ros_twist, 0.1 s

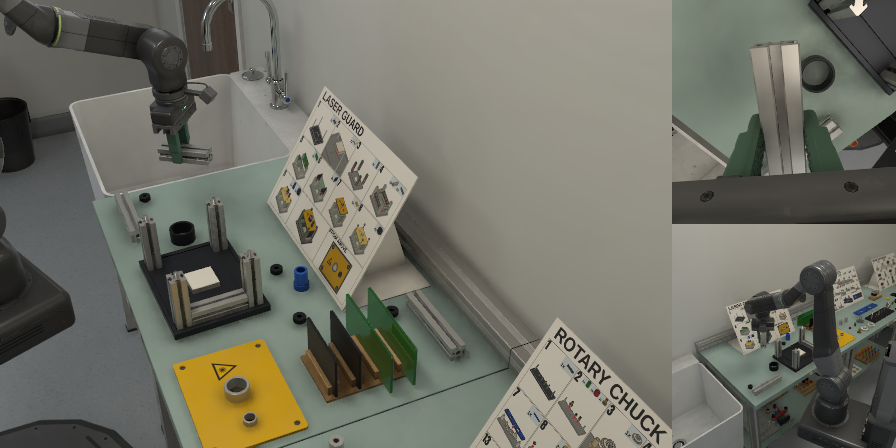R 471 -128 1067, 3 -2 -100, -88 -48 -2, 30. Base. Camera -377 -1413 1923, 59 58 -57, 70 -72 -1

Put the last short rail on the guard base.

twist: {linear: {x: -0.084, y: -0.077, z: -0.009}, angular: {x: -0.02, y: -0.04, z: 0.68}}
gripper: {position: 0.000}
cmd_vel: {linear: {x: 0.000, y: 0.000}, angular: {z: 0.00}}
